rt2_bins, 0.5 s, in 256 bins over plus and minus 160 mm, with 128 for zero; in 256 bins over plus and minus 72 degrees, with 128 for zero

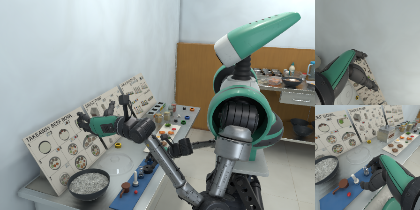R 368 -7 109, 60 31 -74, 46 -89 0, 35, tips 15 13 124, 15 81 125, 7 44 74, -10 40 66, -22 39 60. L 478 248 471, 56 -83 10, -81 -51 28, 96, tips 15 12 123, 21 -106 124, 4 -106 125, -13 -107 122, -28 -104 102. Base. Camera 83 987 797, 22 -91 -35, -97 -24 1

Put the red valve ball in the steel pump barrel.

0 137 183 84 128 129 136 163 128 128 128 128 128 128 128 128 128 128 128 128 128 128 128 128 128 128 128 128 128 0 128 128 128 128 128 128 128 128 128 128 128 128 128 128 128 128 128 128
